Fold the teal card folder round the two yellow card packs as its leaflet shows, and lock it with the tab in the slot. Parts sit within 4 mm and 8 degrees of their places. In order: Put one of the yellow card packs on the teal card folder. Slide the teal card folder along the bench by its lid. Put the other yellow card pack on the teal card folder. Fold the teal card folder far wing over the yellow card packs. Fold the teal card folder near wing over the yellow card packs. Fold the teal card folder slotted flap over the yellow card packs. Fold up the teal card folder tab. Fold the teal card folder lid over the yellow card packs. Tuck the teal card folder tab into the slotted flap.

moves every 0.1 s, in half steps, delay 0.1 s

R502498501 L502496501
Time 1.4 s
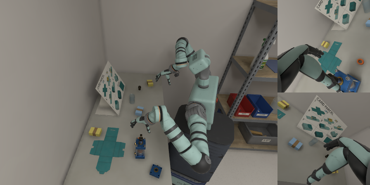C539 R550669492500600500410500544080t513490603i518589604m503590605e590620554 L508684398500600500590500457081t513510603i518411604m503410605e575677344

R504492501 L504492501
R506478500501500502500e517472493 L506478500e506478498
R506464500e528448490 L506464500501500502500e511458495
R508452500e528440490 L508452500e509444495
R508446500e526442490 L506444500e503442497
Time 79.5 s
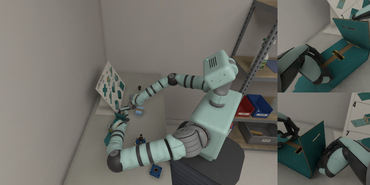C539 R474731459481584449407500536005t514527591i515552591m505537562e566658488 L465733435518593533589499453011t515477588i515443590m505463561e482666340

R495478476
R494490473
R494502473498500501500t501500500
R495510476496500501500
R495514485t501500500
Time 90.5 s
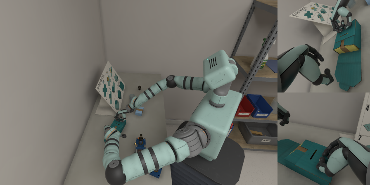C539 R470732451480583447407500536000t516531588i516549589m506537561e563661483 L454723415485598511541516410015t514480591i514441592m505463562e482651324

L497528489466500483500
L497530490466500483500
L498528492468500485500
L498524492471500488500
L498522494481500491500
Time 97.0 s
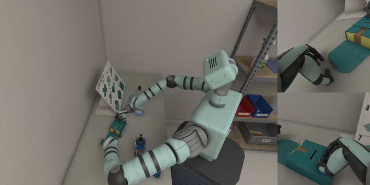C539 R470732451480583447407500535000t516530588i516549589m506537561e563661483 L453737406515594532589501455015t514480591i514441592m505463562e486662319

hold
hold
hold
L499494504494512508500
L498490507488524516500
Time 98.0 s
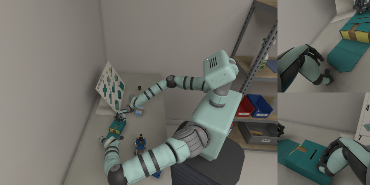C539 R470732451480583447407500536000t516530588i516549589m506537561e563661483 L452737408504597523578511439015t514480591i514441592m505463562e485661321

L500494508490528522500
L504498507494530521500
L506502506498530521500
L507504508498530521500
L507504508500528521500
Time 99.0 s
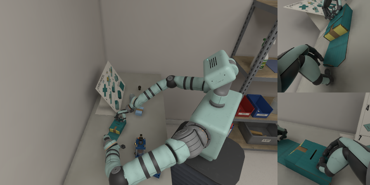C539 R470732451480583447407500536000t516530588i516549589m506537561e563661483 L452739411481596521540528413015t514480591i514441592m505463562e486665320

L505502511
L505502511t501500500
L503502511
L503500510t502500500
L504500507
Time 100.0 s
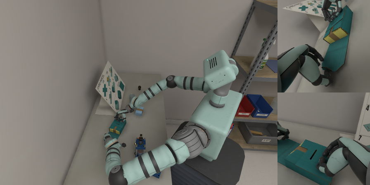C539 R470732451480583447407500536000t516530588i516549589m506537561e563661483 L453738413480596521540528413017t512481591i514441592m505463562e486665322

L505476511t505498499
L506474513t505497499
L507474515t505497499
L509474516t505497499
L510476518t505496499
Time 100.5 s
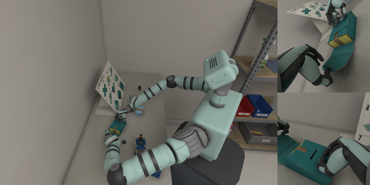C539 R470732451480583447407500536000t516530588i516549589m506537561e563661483 L454731415480596521540528413016t513481591i514441592m505463562e484660322

L507478517t505497499
L507478517e493484511
L509480516
L506480513499498498500
L501480498500490492500t501501501
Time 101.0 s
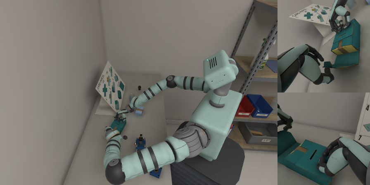C539 R470732451480583447407500536000t516530588i516549589m506537561e563661483 L456726419480596521540528413013t517478589i514441592m505463562e483657324

L497482482499482484500t500501501
L493490471501476481500t498501501
L491502465502476480500t497501501
L493512464504476480500t497501500
L494516466504476480500t498501500
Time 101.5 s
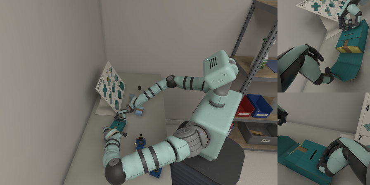C539 R470732451480583447407500535000t516530588i516549589m506537561e563661483 L454724412492598520560521423014t515479591i514441592m505463562e484653320

L494522473504476480500
L496526478505474482500
L497528484507474481500
L500530492509476481500
L501530498509474483500
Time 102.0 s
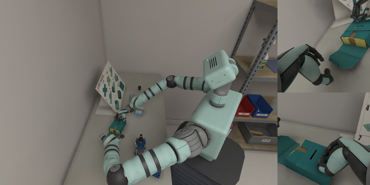C539 R470732451480583447407500536000t516530588i516549589m506537561e563661483 L453731406504597524578512439015t514480591i514441592m505463562e485656318

L502528499509474483500
L503524503510474484500
L502518506510474486500e506528505
L503510503508484491500e502514506
L502502501
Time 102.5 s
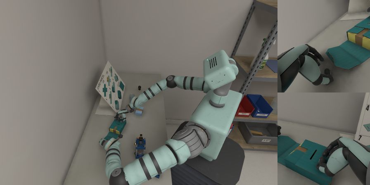C539 R470732451480583447407500536000t516530588i516549589m506537561e563661483 L454738407513593536592502460015t514480591i514441592m505463562e487664318

hold
hold
L507502517507496496500
L512506532516494491500
L508504527518496490500
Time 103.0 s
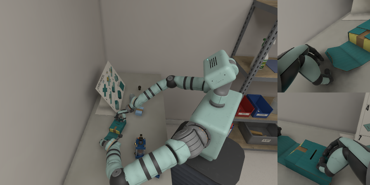C539 R470732451480583447407500536000t516530588i516549589m506537561e563661483 L455739408514591539593501464015t514480591i514441592m505463562e487666319

L507498515517500493500
L505484509511500497500
L505474511506500498500
L507470515
L508470520
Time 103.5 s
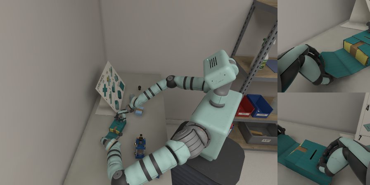C539 R470732451480583447407500536000t516530588i516549589m506537561e563661483 L456736414519584550594500465015t514480591i514441592m505463562e488668319

L511478530
L517488541
L518496545
L518502545
L516502539
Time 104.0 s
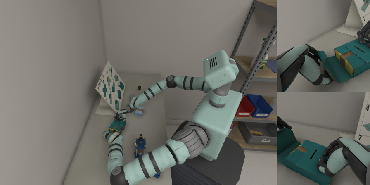C539 R470732451480583447407500536000t516530588i516549589m506537561e563661483 L460733423519584550594500465015t513480590i514441592m505463562e486671325

L512498534
L511492528t501501500
L509486522
L505480517t501501501e493490511
L505472511e492484507
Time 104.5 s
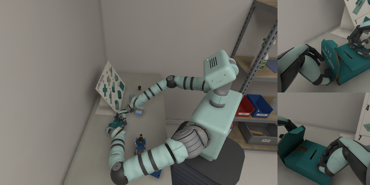C539 R470732451480583447407500536000t516530588i516549589m506537561e563661483 L463731431519584550594500465015t514480590i514441592m505463562e485672330

L506474513e492488509
L507480517e494494514
L509486522t499500500
L509492524
L509500522
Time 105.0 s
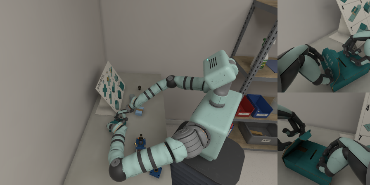C539 R470732451480583447407500536000t516530588i516549589m506537561e563661483 L464726435519584550594500465016t514480591i514441592m505463562e484670333

L508504519
L507506517
L506506513
L505506509
L502504506t501500500
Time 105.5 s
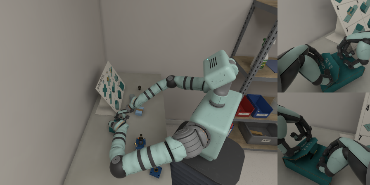C539 R470732451480583447407500536000t516530588i516549589m506537561e563661483 L466727439519584551594500465015t513480591i514442592m505463562e484673337

L501502502
hold
hold
R503504495496500501500 L500502500i500499500
R500500492492498502500 L500504500
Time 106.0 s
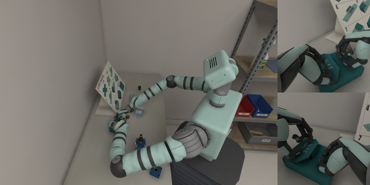C539 R470732451480583447407500535000t516530588i516549589m506537561e563661483 L466728440519584551594500465015t514480590i514442592m505463562e484673337

R499498490 L502504499
R498498488 L502502499
R500498487 L502502499
R500498487
R501498489i500501501 Lt499500500
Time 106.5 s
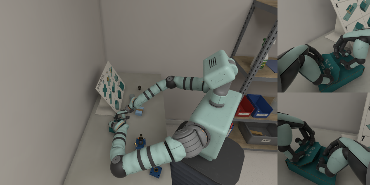C539 R469732448480581445406501535002t515529590i515550590m506537561e562662481 L466729440519584551594500465015t515480590i514441591m505463562e485674337

R501498489
R501498491
R501498489
R501498489
R501498491e501512496 Lt498500501
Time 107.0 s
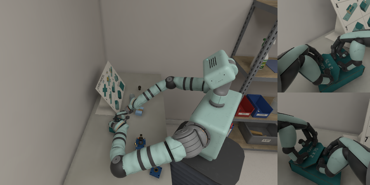C539 R468731446480581444406501535002t515529590i515551591m506537561e562662480 L466729440519584550594500465015t515480590i514441591m505463562e485674337

Re504514499 L502502501
L502504501
R503498497 L502506501i499500501
R504498499 L502508499
hold
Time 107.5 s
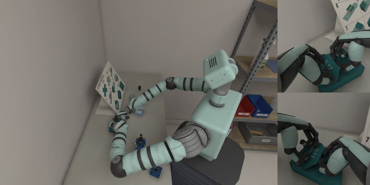C539 R468731446480581445406501535002t514529589i515551591m506537561e562663480 L466729440519584550594500465015t514480590i514441591m505463562e485674337

hold
hold
hold
R504496501 L506500505
R506492505 L506502506t500499500
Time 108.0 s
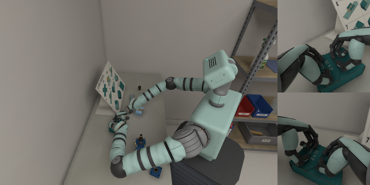C539 R468731446480581444406501535003t515528590i515551591m506537561e562663480 L466730440519584550594500465015t513480591i514441592m505463562e485675338

R507484510 L504506507t501500500
R512476519502500499500t500499500m500500502 L504508507
R518460538510500497500
R523446556519500494500
R527442563522500491500 Lt500501501
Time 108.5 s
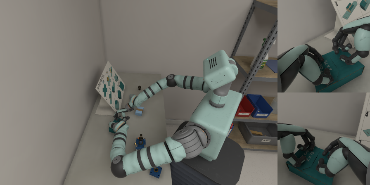C539 R470726451481583447406500535004t515528590i515551591m506536562e564658485 L466731440519584551594500465014t514479590i514442591m505463562e485675338

R526444559520500492500 L505504503i499498501
R517464537513500494500 L505498503
L504492501t499501502
L502486499
L501480496t499500500
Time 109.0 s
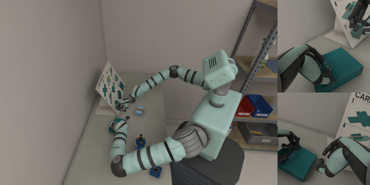C539 R474716463485590460406500535004t515527590i515551591m506537563e568646492 L466730441519584550594500465016t514480591i514441592m505463562e485675338

Lt500500499i500501500
R506494498
L502496501
hold
hold
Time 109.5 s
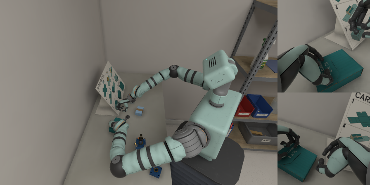C539 R475716463485590460406501535004t515527590i515551591m506537563e568646492 L466728440519584550594500465016t514480591i514441592m505463562e485674338

hold
L504496499
R506498500
hold
hold
L502496499
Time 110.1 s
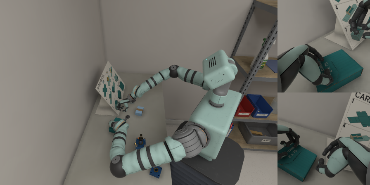C539 R475716463486590460406501535004t515527590i515551591m506537563e568646493 L466728440519584550594500465015t514480590i514441592m505463562e485674337

hold
L498486488498500501500
L491468465492500502500
L486458448489500505500e488446466
Re494498495 L481456439485500507500
L478456436483500505500
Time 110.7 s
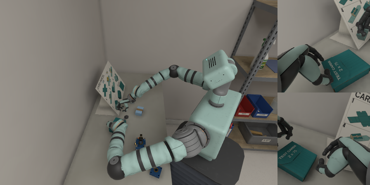C539 R475716463486590460406501535004t515527590i515551591m506537563e568646493 L463722432516588545594501465015t514480590i514441592m505463562e483667332

R504496499 L478456434481500506500
L484466448485500505500
L495482476
hold
hold
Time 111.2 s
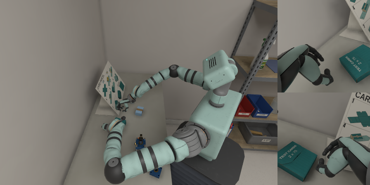C539 R475716463486590460406501535004t515527590i515551591m506537563e567645492 L458714419513593535594500465015t514480590i514441592m505463562e483654324

R515486500t500497500i499503500 L501486496t500503500i500497499
R524474497t499492501i498509500 L499474490t499508500i499492499
R528470496t498486500i498514500 L501470489t499511503i499487503
R529472498t498484502i498516501 L501472489t499514507i499489506
R527472498t499490501 L499472490i500491506
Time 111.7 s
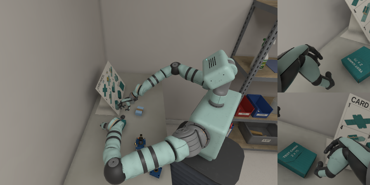C539 R479711462485590460406500535023t513514591i513565592m506537563e571641496 L458709417513593535594500465032t513491594i513429595m505463562e483651321

R526474496t500494501 L499472490
R526474496t500497500 L499472490
R525474499 L499474490
R518482499 L501482496
hold
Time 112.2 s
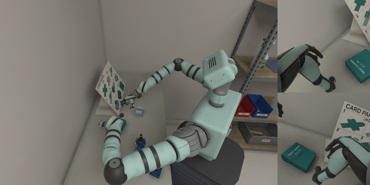C539 R485705462485590460406500535033t513508592i513570592m506537563e575637500 L457704414513593535594500465041t513497598i513425598m505463562e484647319

hold
R502498499
hold
L504496499
hold
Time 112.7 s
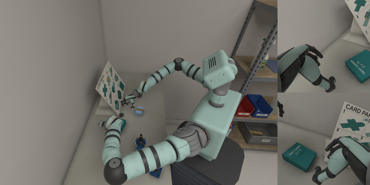C539 R485705462486590460406501535033t513508592i513570592m506537563e576636500 L457703415513593535594500465041t513497598i513425598m505463562e484646319

hold
hold
hold
hold
hold
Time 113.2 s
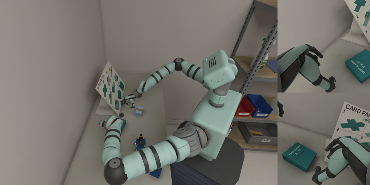C539 R485705462486590460406501535033t513508592i513570592m506537563e576636500 L457703414513593535594500465041t513497598i513425598m505463562e484646318

hold
hold
hold
hold
hold
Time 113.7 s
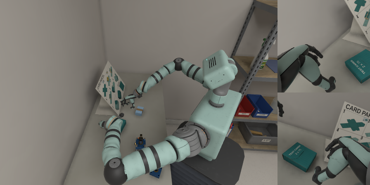C539 R485705462486590460406501535033t513508592i513570592m506537563e576636500 L457703414513593535594500465041t513497598i513425598m505463562e484646318

done
